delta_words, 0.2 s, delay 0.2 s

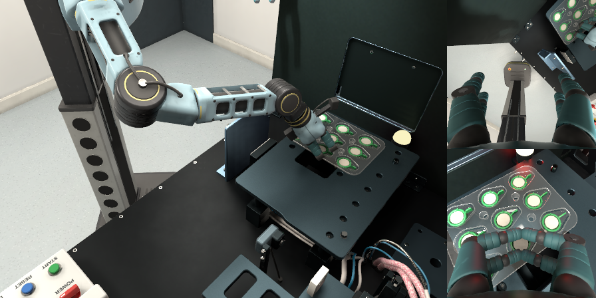R 257 638 663, 61 79 12, 19 0 -98, 0, tips 19 -5 109, 19 7 109, -19 6 109, -19 -6 109. L 95 343 942, 0 100 0, 3 0 -100, 112, tips 19 66 131, 19 -66 131, -19 -66 131, -19 66 131. Camera 786, -1 70 72, 100 1 0

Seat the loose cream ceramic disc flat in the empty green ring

R right 5 down 1 away 2 open 1t500503498i500495497m500496497r500504497 L tipaway 0
